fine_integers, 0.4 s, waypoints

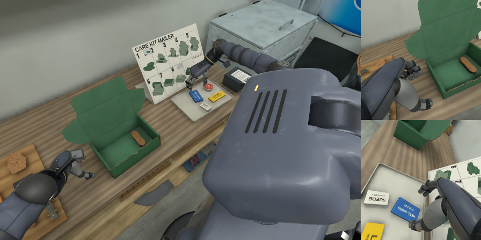R 547 -468 905, 0 1 -100, 39 92 0, 68, tips 15 5 125, 24 88 125, 7 89 126, -10 40 66, -21 39 60. L 482 173 981, -4 -41 -91, -100 8 1, 62, tips 15 -8 124, 21 -85 126, 4 -85 125, -13 -86 121, -28 -88 109. Base. Camera 83 173 1578, 42 -47 -78, -72 -70 4
54672,-46776,90537,-6167,-30761,-80,6817,1487,510,12469,2384,8791,12545,676,8863,12562,-969,3979,6615,-2139,3932,5961,48239,17279,98085,18995,-20579,3996,6228,1508,-806,12423,2112,-8518,12556,379,-8548,12526,-1271,-8554,12135,-2760,-8763,10930,0,0,0

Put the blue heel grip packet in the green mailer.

54707,-46868,83947,-6176,-30768,-77,6849,1494,563,12466,2377,8722,12543,672,8883,12564,-969,3979,6626,-2121,3942,5960,48279,17259,98069,18996,-20579,3990,6250,1490,-776,12421,2107,-8508,12555,382,-8544,12529,-1276,-8571,12136,-2760,-8759,10932,7,0,1
